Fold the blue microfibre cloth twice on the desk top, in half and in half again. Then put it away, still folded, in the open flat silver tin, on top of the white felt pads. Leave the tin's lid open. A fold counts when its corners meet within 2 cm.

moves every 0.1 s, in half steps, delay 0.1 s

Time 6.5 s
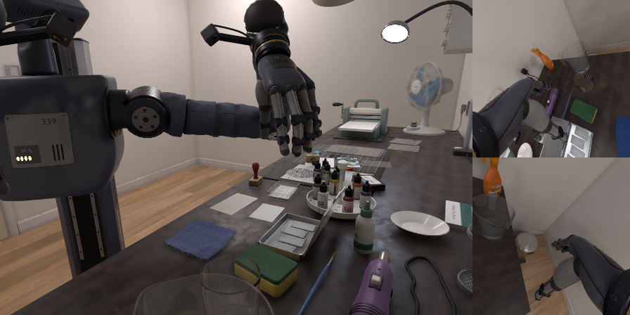C515 R435527313500600500520500402096t515488623i521606624m504606625r487607622l472604602e350486329 L517523363500600500480500598096t515512623i521394624m504394625r487393622l472396602e527529444

hold
R500494500 L500496500
R500484500e500484500 L500484500e500484500
R500468500e500468500 L500466500e500468500
R498454501e500456500 L498452501e500454500
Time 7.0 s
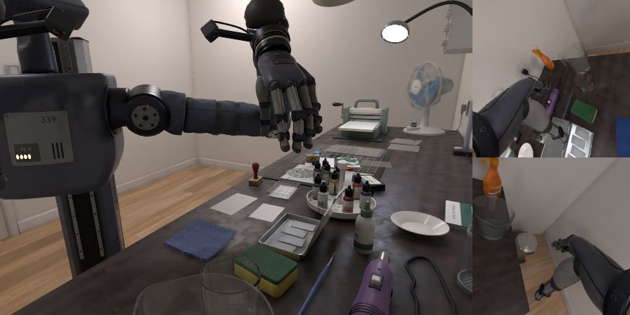C515 R436524313500600500520500402096t515488623i521606624m504606625r487607622l472604602e350485329 L517521363500600500480500598096t515512623i521394624m504394625r487393622l472396602e527528444

R498446501e501452502 L498446501e501448497
R498450501e501454502 L500452500e502452499
R500460500e500460500 L500460500e500460500
R500462500e500460500 L500460500e500462500
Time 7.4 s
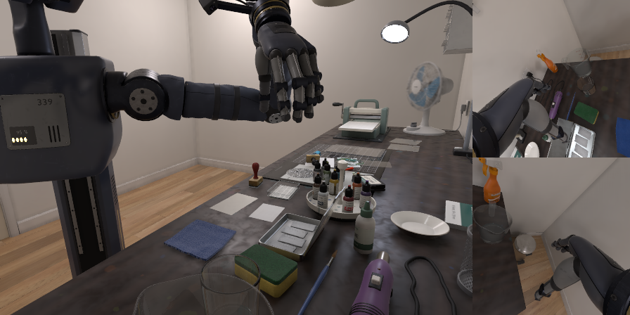C515 R435513314500600500520500402096t515488623i521606624m504606625r487607622l472604602e350475329 L517510363500600500480500598096t515512623i521394624m504394625r487393622l472396602e527517443

R500460500e500460500 L498458501e500460500
R498460501e500460500 L498460501e500460500
R500460500e500460500 L498462501e500462500
R500468500e499464498 L500470500e499468503
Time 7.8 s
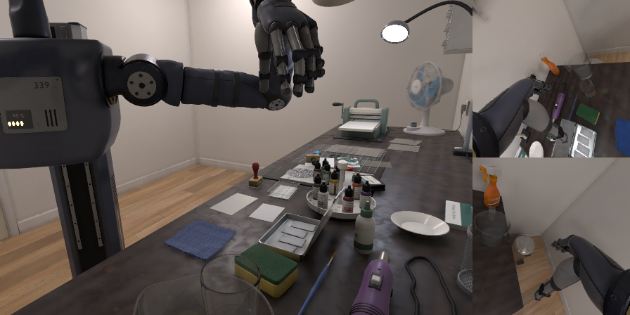C515 R435505314500600500520500402096t515488623i521606624m504606625r487607622l472604602e350466329 L516501363500600500480500598096t515512623i521394624m504394625r487393622l472396602e527508443

R500484500e501476497 L500484500e497480503
hold
hold
hold
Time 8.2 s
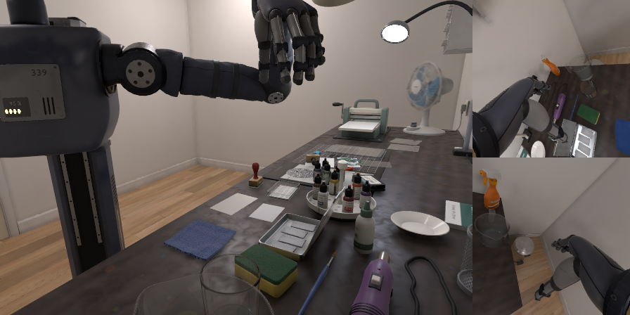C515 R435502314500600500520500402096t515488623i521606624m504606625r487607622l472604602e350461329 L516498363500600500480500598096t515512623i521394624m504394625r487393622l472396602e527504444

hold
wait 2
Li501500500r500513502l500503502
Li502500500m501500500r501546492l502524507
Lm502500500r502561468l506556494
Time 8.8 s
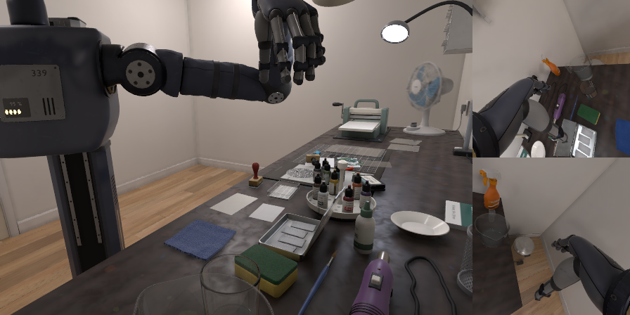C515 R435502313500600500520500402096t515488623i521606624m504606625r487607622l472604602e350461329 L516498363500600500480500598096t515512623i521394624m504394625r487395622l472396602e527504444

Li502500500r502551450l507562465
Lr501521456l505540454
Lr501505475l502511463
Ll500499487
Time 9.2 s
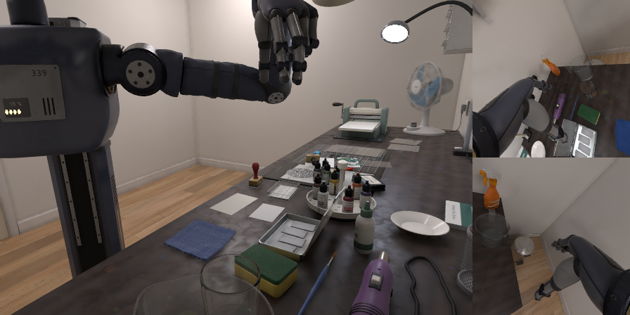C515 R435502313500600500520500402096t515488623i521606624m504606625r487607622l472604602e350461329 L516498363500600500480500598096t515512623i524395624m506394625r490460577l479463576e527504444

Lt500499501i500503501m500502500r501501495l500498494
L485520511500520500500t500490501i500513501m500510500
L467550523502548499500t500489501i500515501m500512500
L455568533502564499500t500485501i500512500m500512500
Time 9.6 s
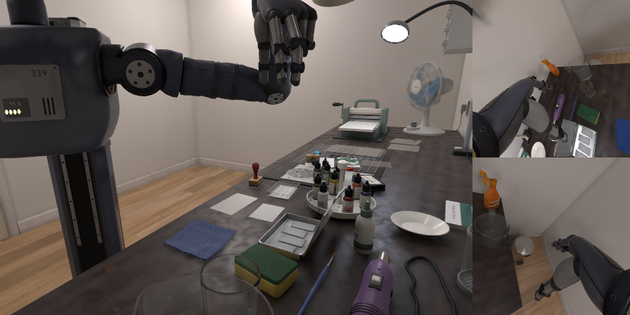C515 R435502313500600500520500402096t515488623i521606624m504606625r487607622l472604602e350461329 L515500364500600500485500599096t515509624i524399626m506397625r490460566l478461560e526506444

L454570535502568499500t500487500i500510499m500512500
L453570536502568499500t500487500i500511500m500512500
L452570534502566499500t500487500i500512500m500512500
L452568534500566500500t500488500i500512500m500512500e471546524
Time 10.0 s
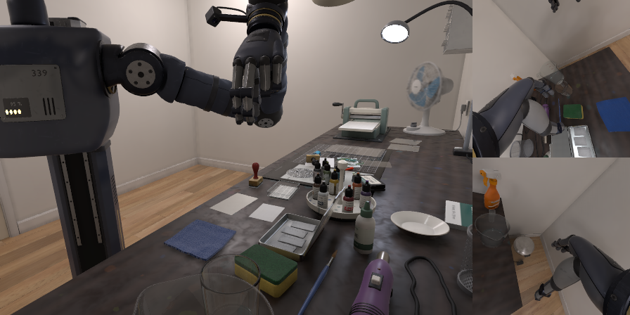C515 R436502313500600500520500402096t515488623i521606624m504606625r487607622l472604602e350461329 L506515372502600501534499594063t515492624i524416625m506413625r490460566l478461559e521522447

L452568534502568499500t500490500i500512500m500512500e478522534
L454570535502568499500t500491500i500512500m500512500e481512537
L454570535502568499500t500491500i500505500m500511500e485502535
L454570534502566499500t500492500i500504500m500505500e486502528
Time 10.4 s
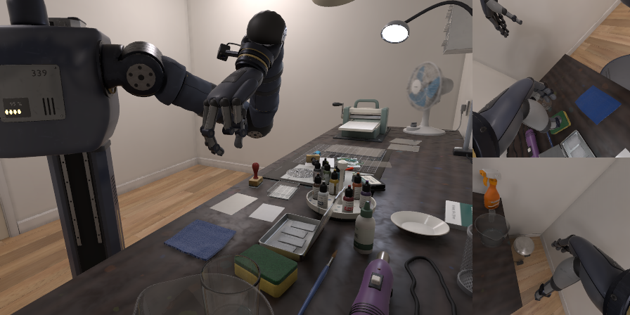C515 R435502313500600500520500402096t515488623i521606624m504606625r487607622l472604602e350461329 L496530379503600501575497566035t515479624i524431625m506428625r490460566l478461559e515529454

L454568534502566499500t500497500m501503500e492498521
L452568534500568500500e501482522
L454570535500568500500t500496499i499504499m500504499r500499499e505478515
L454570535501568497500t500499500i500501500m500501500r500499500
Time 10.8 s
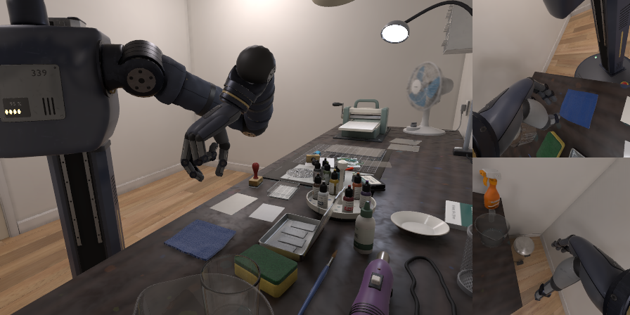C515 R435502313500600500520500402096t515488623i521606624m504606625r487607622l472604602e350461329 L485545386504600500598496522024t515473624i524434625m507434625r490460566l478461559e514528459

L454568535501566497500t500499500
L454568534502566499500i500498500r500500501
L454568534502566499500i500499500
L467548525500548500500
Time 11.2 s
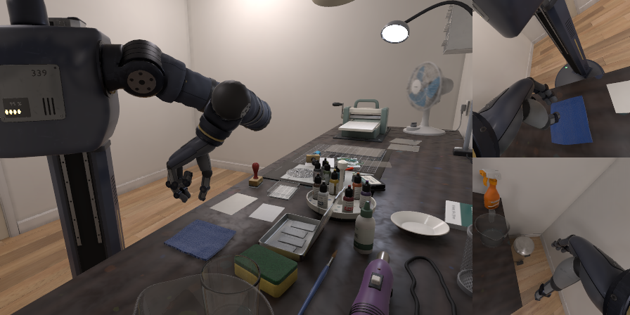C515 R435502313500600500520500402096t515488623i521606624m504606625r487607622l472604602e350461329 L476561394505600499596495472022t515472624i524435625m506435625r490459566l478461559e516524458

hold
L498502501
hold
hold
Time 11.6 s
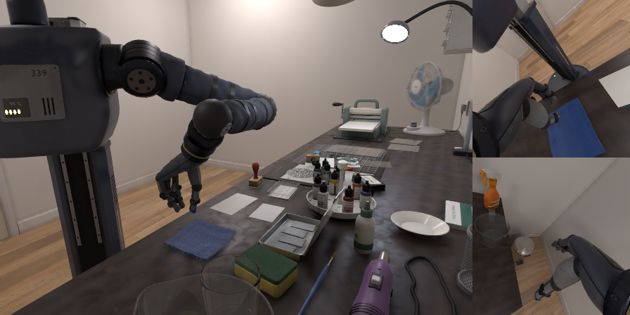C515 R435502313500600500520500402096t515488623i521606624m504606625r487607622l472604602e350461329 L471567397505600497588495452022t515472624i524435625m507435625r490460566l478461559e519521455

L496512500
L488532499
L488540499
L493536499
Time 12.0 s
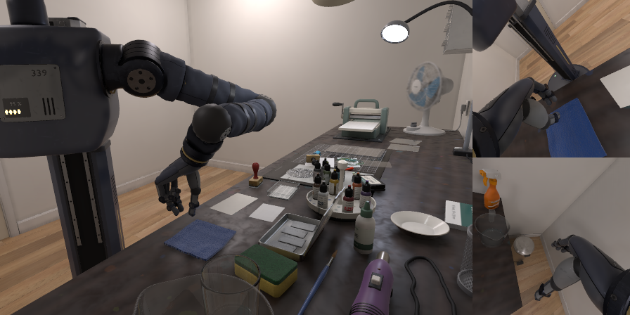C515 R435502313500600500520500402096t515488623i521606624m504606625r487607622l472604602e350461329 L470570397504600498588495452022t515472624i524435625m507435625r490460566l478461559e519522454

L495528498
L497524499
L500516500
L500506500
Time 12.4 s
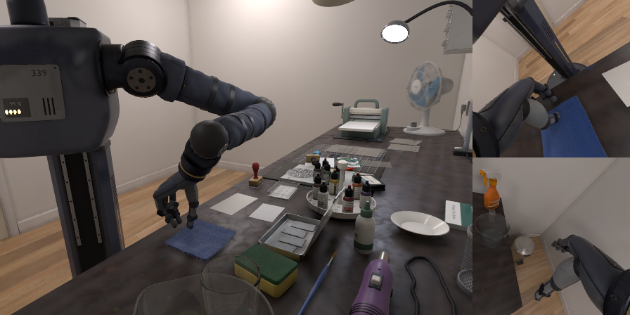C515 R435502313500600500520500402096t515488623i521606624m504606625r487607622l472604602e350461329 L469577397504600498588495452022t515472624i524435625m507435625r490460566l478461559e518524454

hold
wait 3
L500502500
hold
L500502500
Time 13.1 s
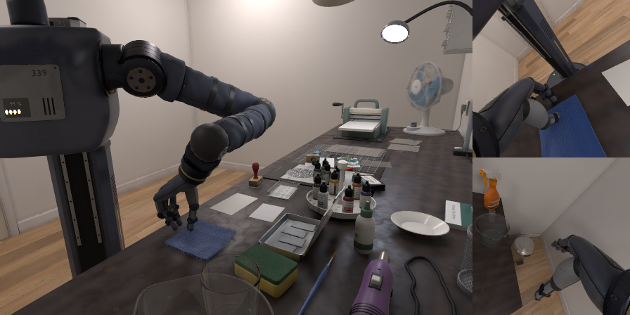C515 R435502313500600500520500402096t515488623i521606624m504606625r487607622l472604602e350461329 L469578397504600498588495452022t515472624i524435625m507435625r490460566l478461559e518524454

L500502500
Lt500498500i500501500m500502500
L500502500t500497499m500502499
L500502500t500499500m500501500
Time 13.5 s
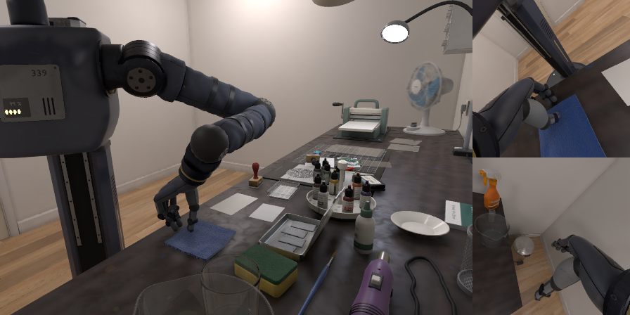C515 R435502313500600500520500402096t515488623i521606624m504606625r487607622l472604602e350461329 L469578397504600498588495452022t515472624i524435625m507435625r490460566l478461559e518524454

Lt500499500m500501500
Lt500495499i500503499m500503499r500500499l500500499
Lt500501500i500501500m500501500l501500500
Lt500499500r499500500
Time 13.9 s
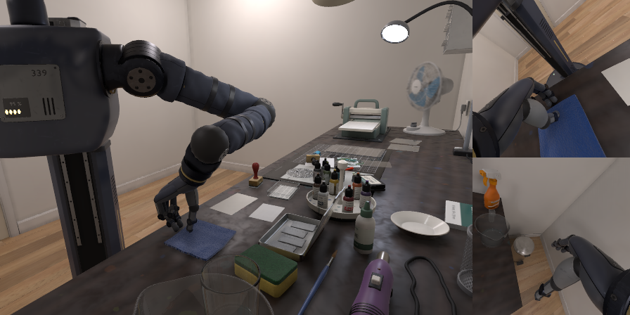C515 R435502313500600500520500402096t515488623i521606624m504606625r487607622l472604602e350461329 L469579397504600498588495452015t515468624i524437625m506438625r490460566l478461559e518524454

L500502500t500497500i500501500m500501500r500500499l501500500
Lt500501500i500499500m500499500r500500501l500500501
L500502500t500497500i500502500m500502500r501500500l500501500
Lt500501500i500499500m500499500r500500501
Lt500496500i500502500m500502500r500500499l500500499
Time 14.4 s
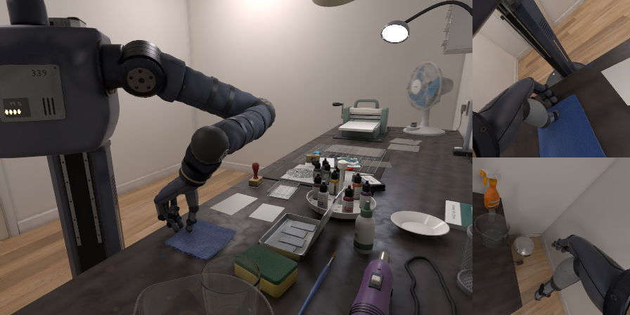C515 R435502313500600500520500402096t515488623i521606624m504606625r487607622l472604602e350461329 L469579397504600498588495452014t515467624i524437625m507439625r491460566l479461559e518524454

Lt500499500i500503500m500502500r499500500l500500501
Lt500498500i500502500m500502500l500499500
Lt500494498i499503499m500504499r500500498l500499498
L498502501t501490497i499504498m499505498r500500497l501500497
Ll501500497
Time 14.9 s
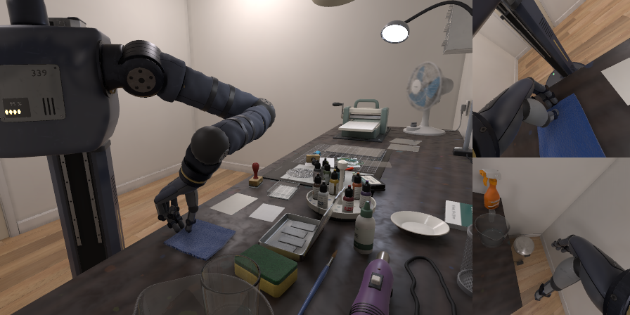C515 R435502313500600500520500402096t515488623i521606624m504606625r487607622l472604602e350461329 L469579397504600498588495452009t515465624i523440625m507441625r490460565l479461559e518524454

L500502500r500500497l501499498
Lr500500497l501500498
L500502500l500500498
L500504500r500500497l500500498
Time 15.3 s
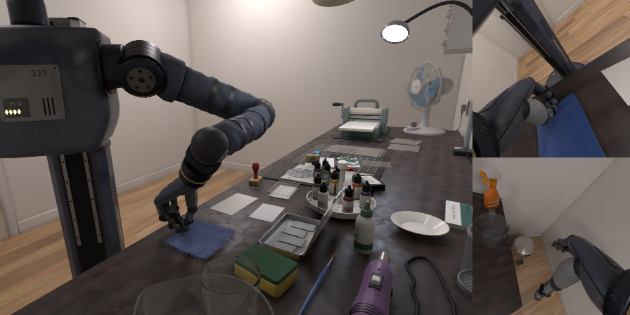C515 R435502313500600500520500402096t515488623i521606624m504606625r487607622l472604602e350461329 L469580397504600498588495452000t516456621i523443623m506445623r490460562l479460556e518524454

Lt500501500l500500498
L500502500t500502501i500500501r500499497l500499498
L500504500m501500501l500499498
hold
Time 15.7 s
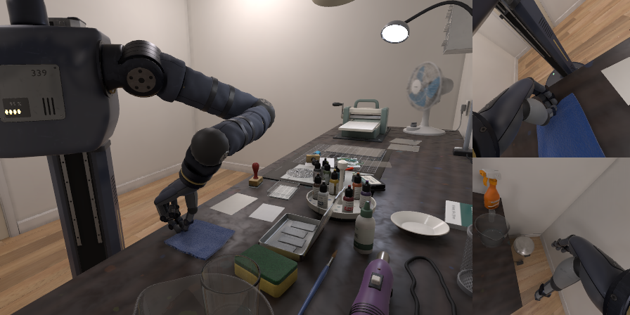C515 R435502313500600500520500402096t515488623i521606624m504606625r487607622l472604602e350461329 L469580397504600498588495452000t516456621i523443624m506445623r490460559l479460553e518525454

Lt499502501r500499499l500499499
Lr499498500
Lt500498500i500502500m500502499
Lt500497500r500499499
Lt500497499
Lt500496499i500503499m499502499
Lm499503499
hold
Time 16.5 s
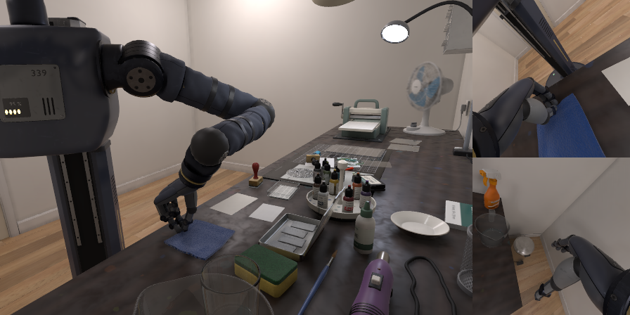C515 R435502313500600500520500402096t515488623i521606624m504606625r487607622l472604602e350461329 L469580397504600498588495452000t516456622i523445624m506446624r490457556l478458551e518525454

L500500500
L507488497502500505500
L517472490507502512500t500498500i500501500
L528462485510502517500t500499500m500501500
L538462481511500519500t500499500
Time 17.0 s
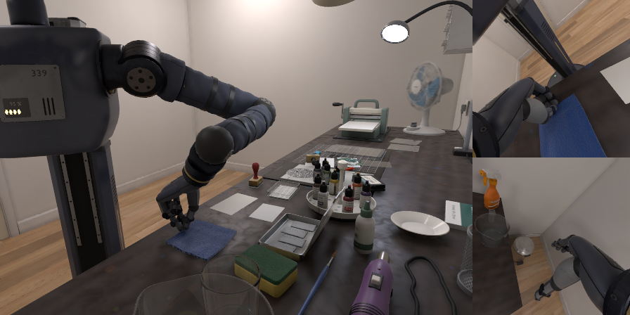C515 R435502313500600500520500402096t515488623i521606624m504606625r487607622l472604602e350461329 L471577396500600500588500452000t516455622i523445624m506447623r490457556l478458551e518524453

L543472479512500521500t500501500i500501500m500500501
L548482475512500521500t499507502i500499501m501496502r500502509l501502508e517482469
L546494475511500519500e518478466
L527500486507500512500e511486475
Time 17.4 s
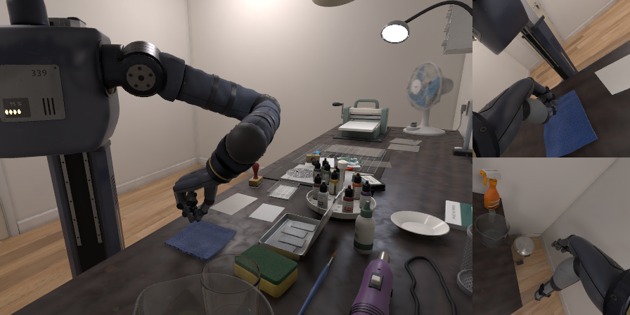C515 R435502314500600500520500402096t515488623i521606624m504606625r487607622l472604602e350461329 L479571392485598508586517453000t516457623i523445625m506447624r490458558l478459553e521521448

L507502497m500499500
Lr500500501
Lt500503500i500497500m500498500
L484502507496500491500t500510500i500491500m500491500
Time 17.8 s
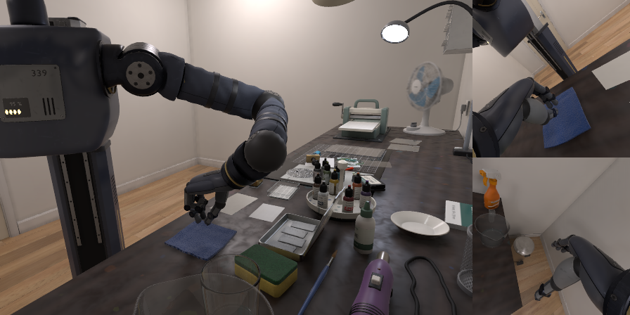C515 R435502313500600500520500402096t515488623i521606624m504606625r487607622l472604602e350461329 L483571390479597511585524453003t515462624i523444625m506444625r490459565l479460559e523519445

L464506518488500479500
L453508523486500473500
L451508524485500472500
L461512520486498478500
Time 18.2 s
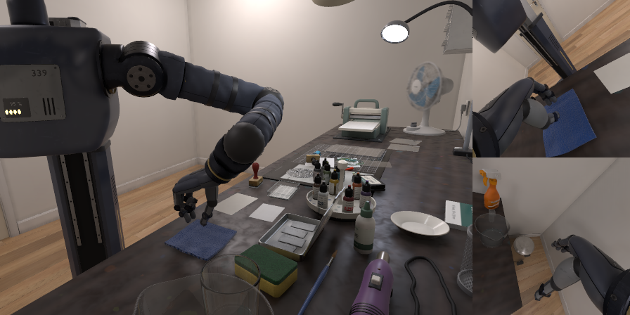C515 R435502313500600500520500402096t515488623i521606624m504606625r487607622l472604602e350461329 L477572393492600505587510452021t515471624i523436625m506435625r490460566l479460559e522517449

L472514515489500485500
L482516508494500492500
L489518505
L493520503
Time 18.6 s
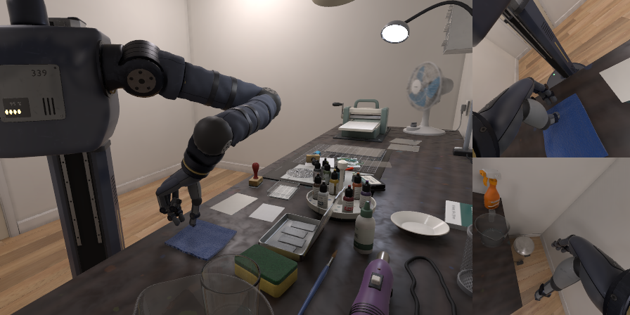C515 R435502313500600500520500402096t515488623i521606624m504606625r487607622l472604602e350461329 L471575396505600497588494452022t515472624i523435625m506435625r490460566l479460559e521517452

L493520503
L496514502
hold
hold
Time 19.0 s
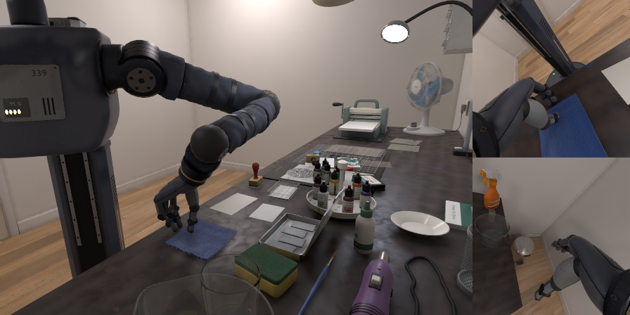C515 R435502313500600500520500402096t515488623i521606624m504606625r487607622l472604602e350461329 L469579396505600497588494452022t515472624i523435625m506435625r490460566l479460559e521519452

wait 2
L500504500
L500506500
L500506500
L500506500
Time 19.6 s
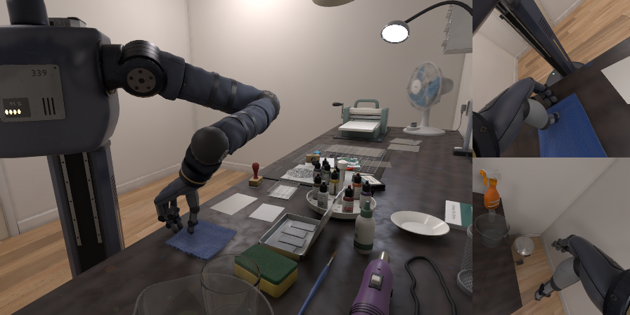C515 R435502313500600500520500402096t515488623i521606624m504606625r487607622l472604602e350461329 L469579396505600497588495452022t515472624i523435625m506435625r490460566l479460559e521519452

hold
Lt501498500m500501500
Lt501493499i500502500m500502499r500500499l500500499
Lt501489497i500504499m500504498r500500497l500500497
Lt501488497i500505499m500505498
Lt501494499i500503500m500502500r500500497
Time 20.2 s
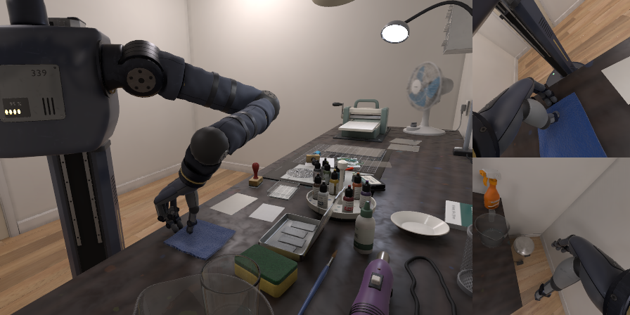C515 R435502314500600500520500402096t515488623i521606624m504606625r487607622l472604602e350461329 L469580397505600497588495452016t515468623i523436625m506437624r490460565l479460558e521519452

Lt501495499i499503499m500502500r500500497l501499498
L502506499m500502500l501499498
L502506499t500496499i500503499m500503499r500500497l500499498
Li500502500r500500497l500500498
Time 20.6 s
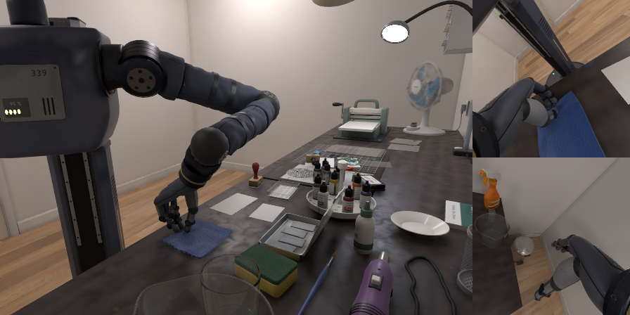C515 R435502314500600500520500402096t515488623i521606624m504606625r487607622l472604602e350461329 L469580397505600497588495452007t516462622i523440624m506440624r490460561l479460555e521519452

Lt500497499l500500498
Lt500497499i500502500m500501500r500499498l500500498
Ll500499498
Lm500501500r499499498
Li500502500m500502500r499499499
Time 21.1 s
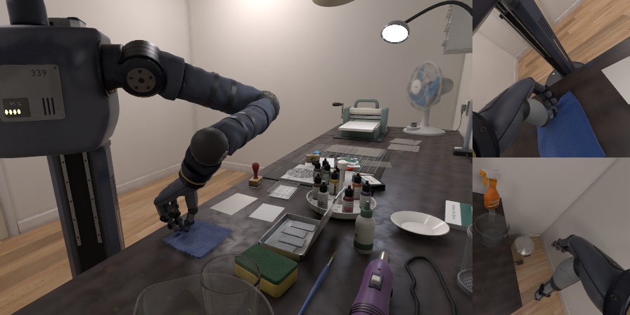C515 R435502313500600500520500402096t515488623i521606624m504606625r487607622l472604602e350461329 L469580396505600497588495452003t516460622i523442624m506442623r491459557l479459552e521519452

Lt500497500
L505494498502500504500r500498499
L515476494507500510500t500496499
L526462489511500515500t501496499i499503500m499502500
L536462482511500519500t501496499m499502500
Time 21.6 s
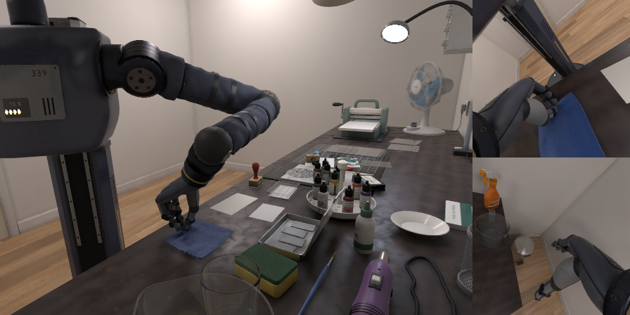C515 R435502313500600500520500402096t515488623i521606624m504606625r487607622l472604602e350461329 L471578396501600499588499452001t515459622i523442624m507443624r490457556l478458551e521519452

L540470478512500521500i500503499
L546478475512500521500t501495499i500504499m500503499
L549490476512500521500
L547506477512500521500
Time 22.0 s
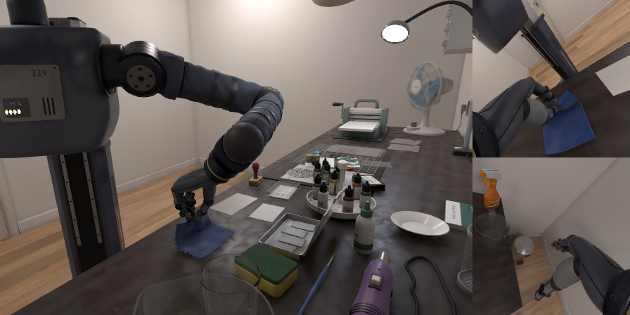C515 R435502313500600500520500402096t515488623i521606624m504606625r487607622l472604602e350461329 L479571392486599508587516453000t516458622i523443625m506444624r490457556l478458551e523516448

L541518480512500521500t501495498i499504499m500503499
L534524483510500517500m500504499e497526469
L526526489507500512500e500512471
L516526493e504500479
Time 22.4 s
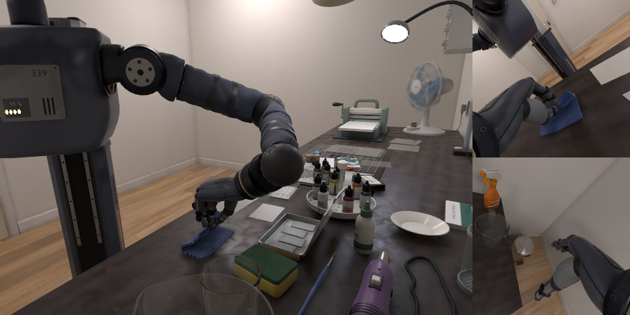C515 R435502313500600500520500402096t515488623i521606624m504606625r487607622l472604602e350461329 L487573388470594516583533455000t516458622i523444625m506444624r490457556l478458551e523521441

L508524494e502500486
Le501500493
L500504500500500500500
hold
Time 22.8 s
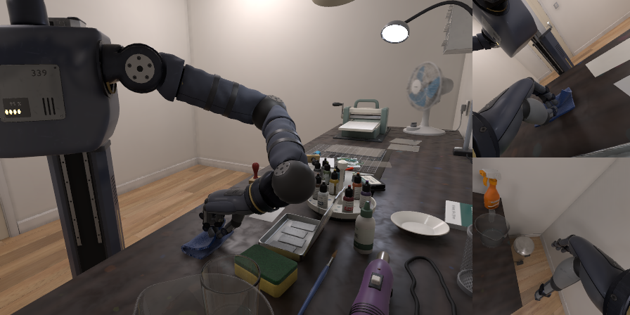C515 R435502313500600500520500402096t515488623i521606624m504606625r487607622l472604602e350461329 L489578386468593517582536456000t516459622i523444625m506445624r490457556l478458551e523522438

Lt500495499
L502498499
L505498498
L509500496m500503499
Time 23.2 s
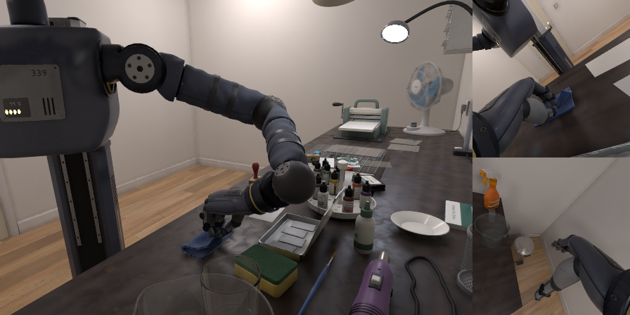C515 R435502313500600500520500402096t515488623i521606624m504606625r487607622l472604602e350461329 L490578386468593518582536456000t515458623i523444625m506445625r490457556l478458551e523522438

Lt500497499i500503499m500502499
Lt500498499i500502499
Lt500502500i500499500m500498500r500502502l500500501
Lt500509501i500493500m500493500r500502504l501501503
Lt500513502i500491501m500490501r500502509l500502505
